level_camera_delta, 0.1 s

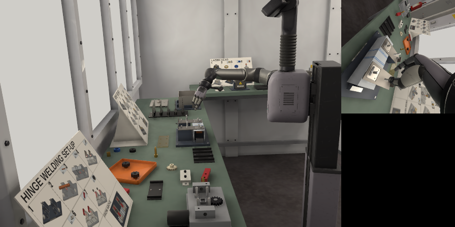R 122 402 1648, -35 93 14, -36 0 -93, 11, tips 12 23 104, 13 56 105, 5 37 62, -8 34 55. Base. Camera 1403, -1 25 97, 100 5 0

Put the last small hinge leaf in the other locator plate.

R500498500499491489499t500500500i500500500m500500500r500500500 B500500500
